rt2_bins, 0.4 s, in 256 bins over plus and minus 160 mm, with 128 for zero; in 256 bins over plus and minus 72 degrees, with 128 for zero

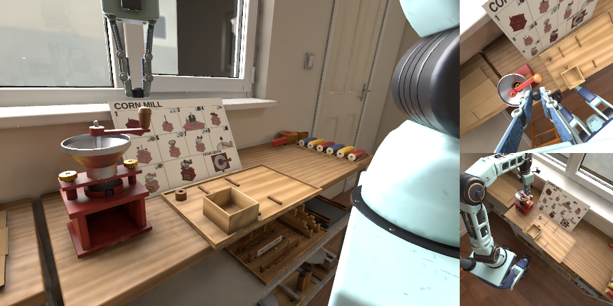R 525 -6 325, 0 0 -100, -57 -82 0, 20. Base. Camera 101 312 358, 49 -81 -32, -84 -53 5

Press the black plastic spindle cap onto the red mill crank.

0 153 170 116 128 128 128 255 128 128 128
